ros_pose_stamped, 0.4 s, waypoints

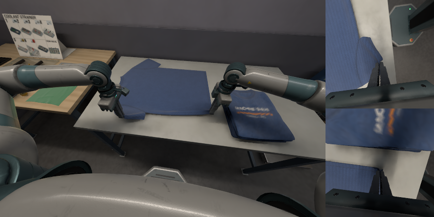R 535 -227 33, -4 0 -100, -100 -1 4, 5. L 409 280 69, -4 -1 -100, -100 -1 4, 4. Base. Camera 127 11 569, 58 8 -81, 14 -99 0
right_pose: {position: {x: 0.5349, y: -0.2273, z: 0.0333}, orientation: {x: 0.709, y: -0.705, z: -0.014, w: 0.012}}
right_gripper: {position: 0.0046}
left_pose: {position: {x: 0.4093, y: 0.2801, z: 0.0692}, orientation: {x: 0.710, y: -0.704, z: -0.011, w: 0.015}}
left_gripper: {position: 0.0042}
base: {forward: 0.0000, left: 0.0000, turn_left: 0.000}

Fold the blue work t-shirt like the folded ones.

right_pose: {position: {x: 0.5473, y: -0.2277, z: 0.0529}, orientation: {x: 0.708, y: -0.703, z: -0.043, w: 0.042}}
right_gripper: {position: 0.0000}
left_pose: {position: {x: 0.4499, y: 0.2798, z: 0.1309}, orientation: {x: 0.708, y: -0.703, z: -0.041, w: 0.044}}
left_gripper: {position: 0.0000}
